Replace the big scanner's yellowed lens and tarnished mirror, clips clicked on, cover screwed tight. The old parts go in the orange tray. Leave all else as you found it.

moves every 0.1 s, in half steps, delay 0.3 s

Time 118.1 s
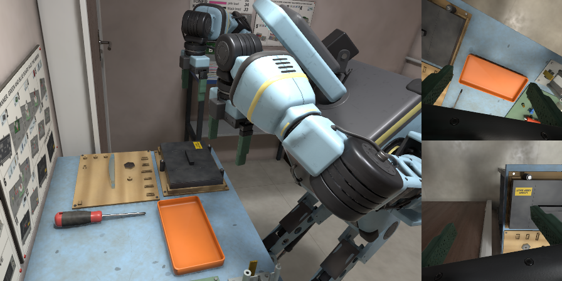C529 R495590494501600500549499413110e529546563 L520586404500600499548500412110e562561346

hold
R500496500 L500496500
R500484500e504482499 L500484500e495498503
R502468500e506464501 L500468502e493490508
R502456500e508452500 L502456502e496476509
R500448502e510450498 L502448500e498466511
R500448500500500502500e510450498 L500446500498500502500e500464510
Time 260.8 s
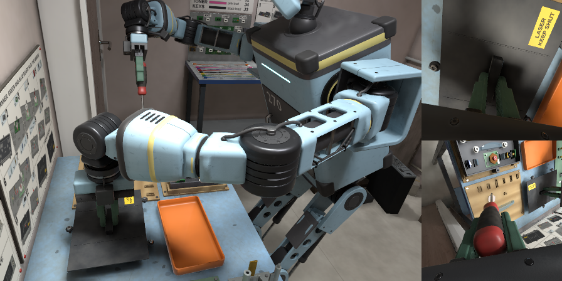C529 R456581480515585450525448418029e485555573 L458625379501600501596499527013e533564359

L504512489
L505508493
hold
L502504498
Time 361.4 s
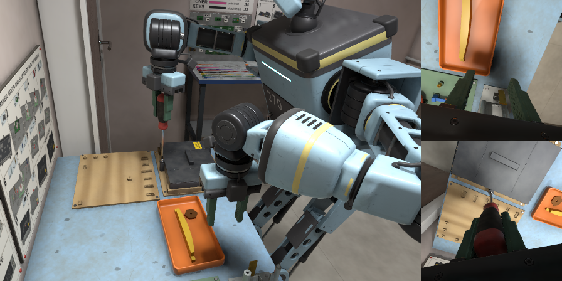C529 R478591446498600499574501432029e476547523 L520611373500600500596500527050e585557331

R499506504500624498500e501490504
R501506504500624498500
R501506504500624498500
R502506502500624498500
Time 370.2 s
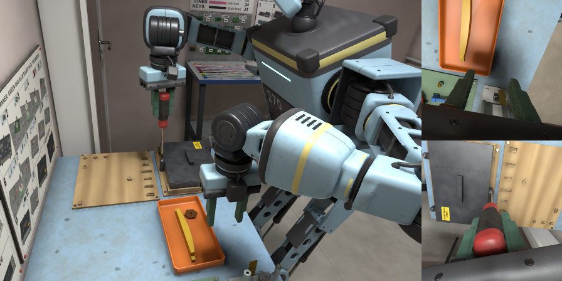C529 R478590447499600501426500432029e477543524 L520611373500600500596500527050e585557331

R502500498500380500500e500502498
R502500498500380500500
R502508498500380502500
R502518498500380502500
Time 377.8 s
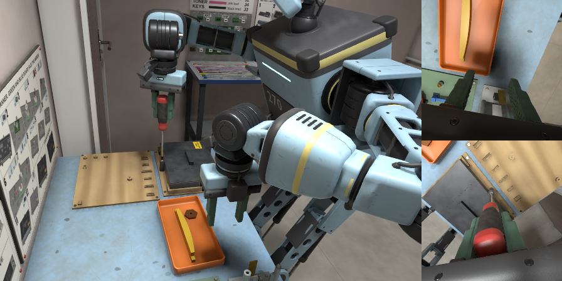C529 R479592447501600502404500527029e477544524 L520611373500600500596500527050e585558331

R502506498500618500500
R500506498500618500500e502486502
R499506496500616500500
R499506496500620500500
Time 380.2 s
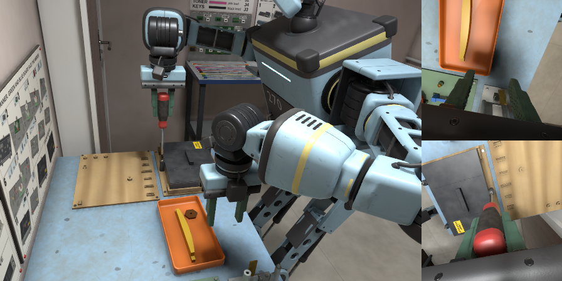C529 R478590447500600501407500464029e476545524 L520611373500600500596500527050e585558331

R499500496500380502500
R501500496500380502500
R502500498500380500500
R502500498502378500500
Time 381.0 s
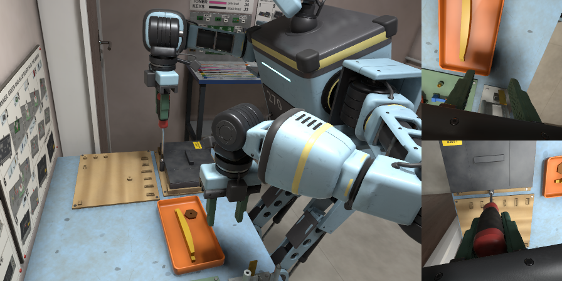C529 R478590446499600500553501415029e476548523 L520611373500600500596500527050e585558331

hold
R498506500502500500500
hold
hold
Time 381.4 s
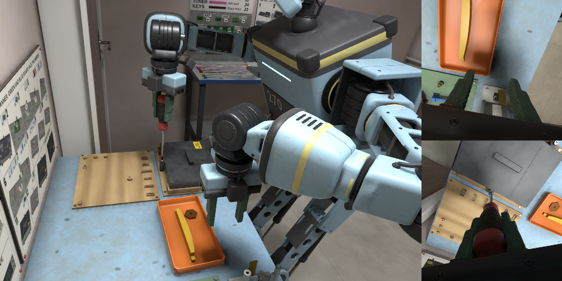C529 R478592446498600499585501447029e476549523 L520611373500600500596500527050e585558331

R498506502500550500500e501476506
R498508502500600498500
R496508503500620498500
R498508502502624498500e502488502
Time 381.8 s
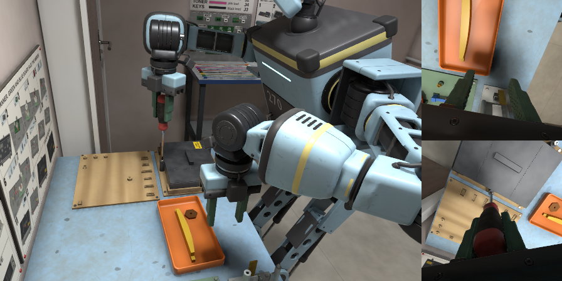C529 R478592445499600499583501444029e476549523 L520611373500600500596500527050e585558331

R498508502500624498500
R501508504500624498500
R501508504500624498500
R501508504500622498500
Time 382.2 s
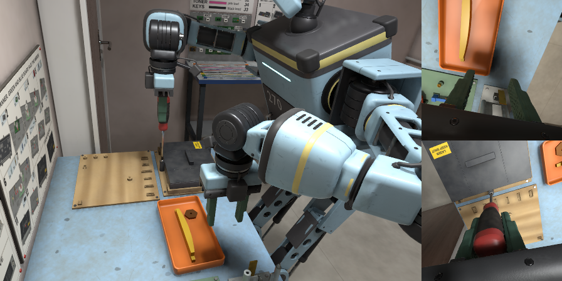C529 R478592446498600500511501401029e477545523 L520610373500600500596500527050e585558331

R500506502500624498500
R502506502500624498500e501488506
R502506502498624498500
R502506502498624498500
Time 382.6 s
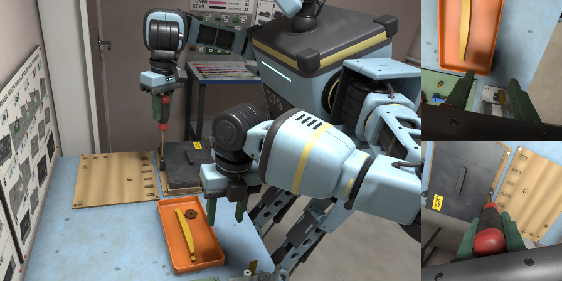C529 R478592447499600502429500429029e477543524 L520611373500600500596500527050e585557331

R504506499500624498500
R504506497500622500500
R504506497500624500500
R502506498500624500500e503486504
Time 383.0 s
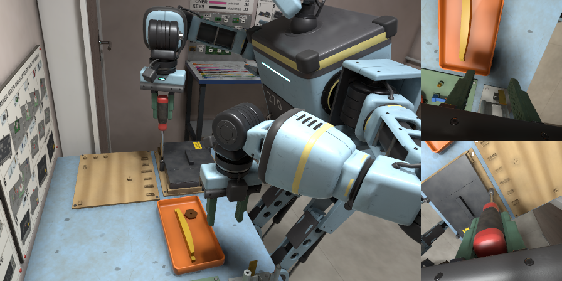C529 R479592448501600501401501511029e477540525 L520611373500600500596500527050e585558331

R502506498498624498500
R501506496500622500500
R501506496500622500500e505480497
R499506496500624500500
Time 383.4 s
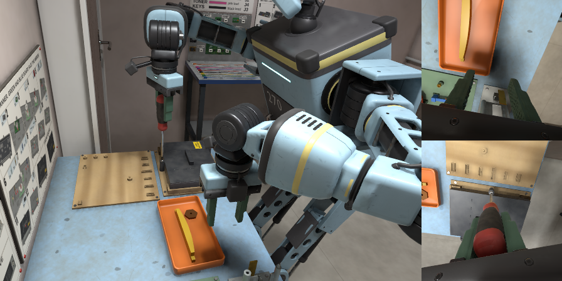C529 R479592447502600501447500585029e478538525 L520611373500600500596500527050e585558331

R497506496500624498500
R497504496500614498500
R500496498500572500500
R500486500500520500500
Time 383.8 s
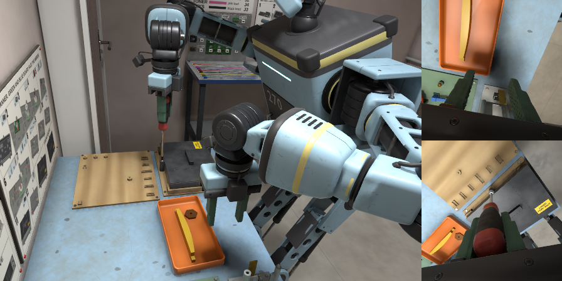C529 R480592446501600499533500594029e479534525 L520611373500600500596500527050e585557331

R500484502500456500500
R500492502500406502500
R499500504500386502500e496512499
R499500504500382502500
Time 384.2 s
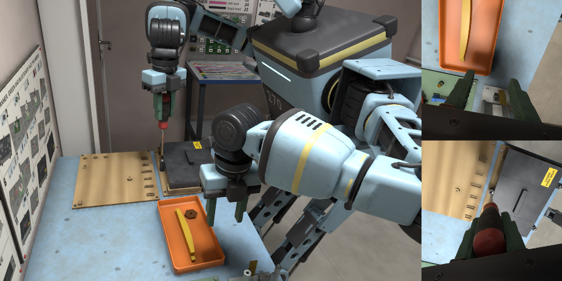C529 R479591446501600499565501576029e479531525 L520611373500600500596500527050e585557331

R499500504500380502500
R498500502500380502500
R496500503500378502500
R498500500500378502500
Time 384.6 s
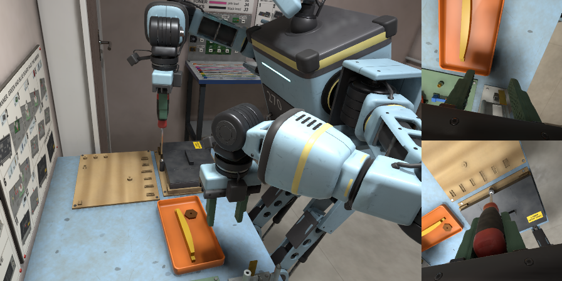C529 R479590447501600500486500599029e479534525 L520611373500600500596500527050e585558331

R498500500500380500500e498512498
R496500501500378500500
R496500501500378502500
R496502499500378502500
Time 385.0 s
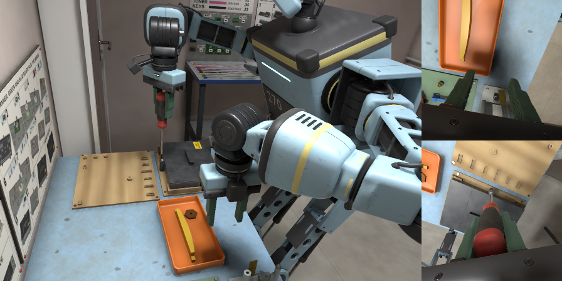C529 R479590447501600501414500551029e478538525 L520611373500600500596500527050e585558331

R498500498500380502500
R498500498500380502500e499504496
R498500498500378502500
R499500496500380500500
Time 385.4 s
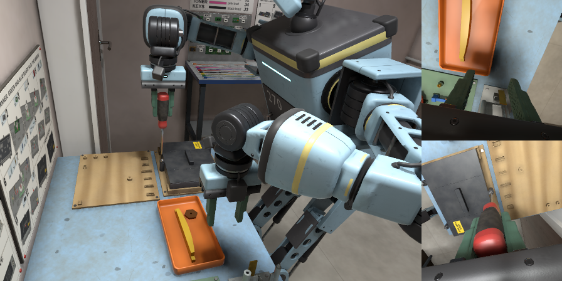C529 R478590447500600502406500465029e477541524 L520611373500600500596500527050e585557331

R501500496500380500500
R499500496500378502500
R502500498500378502500
R502500498500380502500e500504498
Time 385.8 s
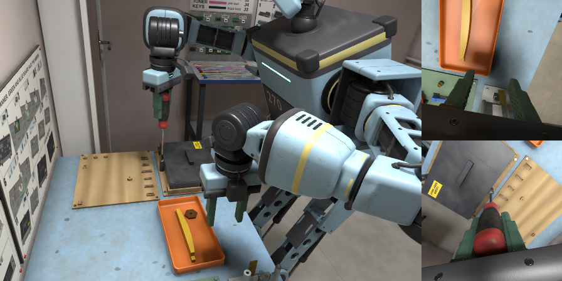C529 R478590447499600501469500405029e477543524 L520611373500600500596500527050e585558331

R502510498500380502500
R502520498500388502500
R502516500500428500500
hold
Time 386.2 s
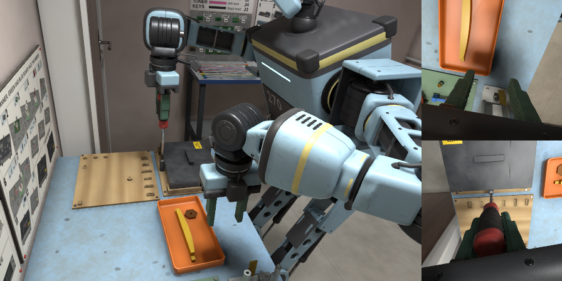C529 R478590446498600500545500411029e476545523 L520611373500600500596500527050e585558331

hold
hold
R498508500502550500500
R498508500502598498500
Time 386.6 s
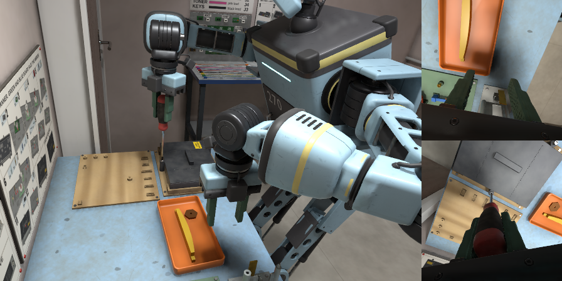C529 R478592446499600499585500447029e476548523 L520611373500600500596500527050e585558331

R496510503500618498500
R499508504500620498500e501490504
R499508504500622498500
R498508502500620498500
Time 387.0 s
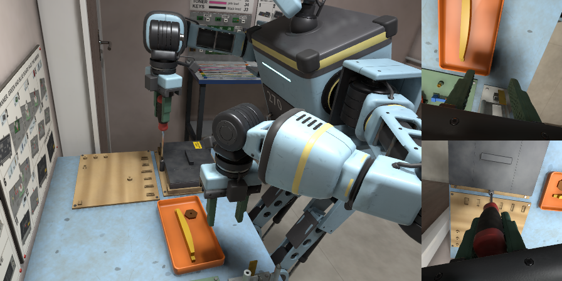C529 R478592446498600500553501415029e476547523 L520611373500600500596500527050e585558331

R500508502500622498500
R500508502500622498500
R500508502500622498500
R500508502498620498500
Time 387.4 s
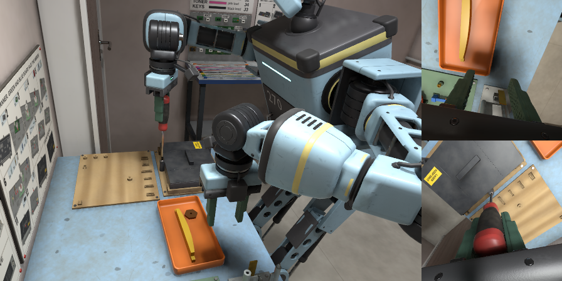C529 R478592447499600501469501405029e477545523 L520611373500600500596500527050e585558331

R502508502498620500500e501490504
R502508502500622500500e501488506
R502508500500622500500e501490506
R502508500500622500500e501490506
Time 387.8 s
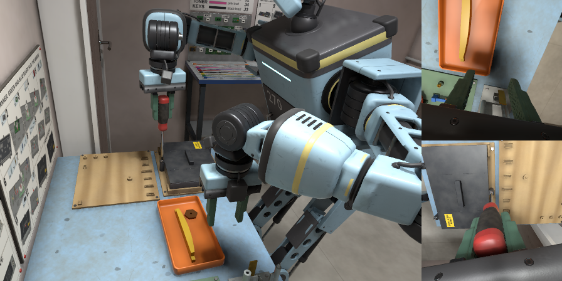C529 R478592447500600502407501463029e477544524 L520611373500600500596500527050e585558331

R502508498500622500500e501492506
R502508498498622500500e501492506
R502508498500620500500e502488502
R499508496500622500500e503486504
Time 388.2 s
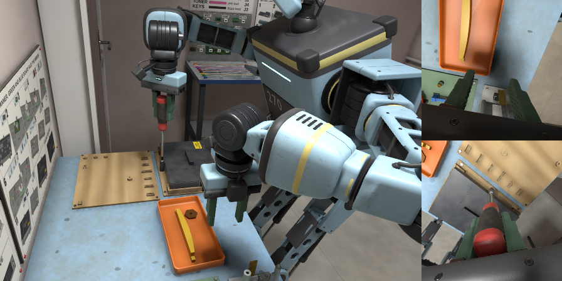C529 R479592447501600501412500548029e477541524 L520611373500600500596500527050e585558331

R499508496500624500500e502490500
R499508496500622500500e504486497
R499508496500624498500e504484499
R497508496500620498500
